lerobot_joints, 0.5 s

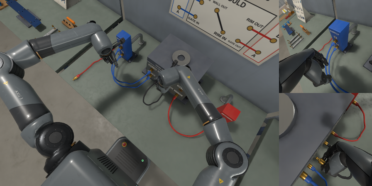R joints 87 24 -82 67 -90 69 -27, 581 137 143, 15 71 -69, 5 -70 -71, 11, tips 17 34 123, 25 63 124, 6 60 124, -14 43 56. L joints 66 101 -72 103 -95 75 -83, 499 391 189, -1 -36 -93, -27 -90 35, 31, tips 17 -23 124, 26 -70 125, 6 -71 125, -13 -41 67. Torso joints 715. Base. Camera 250 6 871, 27 21 -94, 62 -78 0
{"right_j1.pos": 86.7, "right_j2.pos": 24.5, "right_j3.pos": -82.4, "right_j4.pos": 66.6, "right_j5.pos": -90.2, "right_j6.pos": 68.8, "right_j7.pos": -26.9, "right_grip.pos": 12, "right_thumb_x.pos": 16.9, "right_thumb_y.pos": 33.5, "right_thumb_z.pos": 123.0, "right_index_x.pos": 24.9, "right_index_y.pos": 62.6, "right_index_z.pos": 124.3, "right_middle_x.pos": 5.6, "right_middle_y.pos": 60.2, "right_middle_z.pos": 124.1, "right_ring_x.pos": -13.6, "right_ring_y.pos": 43.2, "right_ring_z.pos": 56.4, "left_j1.pos": 66.0, "left_j2.pos": 101.2, "left_j3.pos": -72.0, "left_j4.pos": 103.4, "left_j5.pos": -94.6, "left_j6.pos": 75.4, "left_j7.pos": -83.5, "left_grip.pos": 32, "left_thumb_x.pos": 17.1, "left_thumb_y.pos": -22.9, "left_thumb_z.pos": 123.5, "left_index_x.pos": 25.6, "left_index_y.pos": -70.1, "left_index_z.pos": 124.7, "left_middle_x.pos": 5.6, "left_middle_y.pos": -70.7, "left_middle_z.pos": 124.8, "left_ring_x.pos": -13.1, "left_ring_y.pos": -40.5, "left_ring_z.pos": 67.1, "t1.pos": 715.0, "forward.pos": 0.0, "left.pos": 0.0, "turn_left.pos": 0.0}

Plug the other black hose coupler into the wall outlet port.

{"right_j1.pos": 86.6, "right_j2.pos": 23.6, "right_j3.pos": -82.2, "right_j4.pos": 63.9, "right_j5.pos": -89.8, "right_j6.pos": 68.9, "right_j7.pos": -28.8, "right_grip.pos": 0, "right_thumb_x.pos": 19.9, "right_thumb_y.pos": 57.4, "right_thumb_z.pos": 113.1, "right_index_x.pos": 23.9, "right_index_y.pos": 48.7, "right_index_z.pos": 119.3, "right_middle_x.pos": 5.6, "right_middle_y.pos": 48.4, "right_middle_z.pos": 118.2, "right_ring_x.pos": -13.5, "right_ring_y.pos": 42.9, "right_ring_z.pos": 56.3, "left_j1.pos": 66.0, "left_j2.pos": 101.2, "left_j3.pos": -72.0, "left_j4.pos": 103.4, "left_j5.pos": -94.6, "left_j6.pos": 75.4, "left_j7.pos": -83.4, "left_grip.pos": 32, "left_thumb_x.pos": 16.9, "left_thumb_y.pos": -22.2, "left_thumb_z.pos": 123.6, "left_index_x.pos": 25.7, "left_index_y.pos": -70.6, "left_index_z.pos": 124.7, "left_middle_x.pos": 5.6, "left_middle_y.pos": -70.6, "left_middle_z.pos": 125.2, "left_ring_x.pos": -13.2, "left_ring_y.pos": -40.5, "left_ring_z.pos": 67.2, "t1.pos": 715.0, "forward.pos": 0.0, "left.pos": 0.0, "turn_left.pos": 0.0}
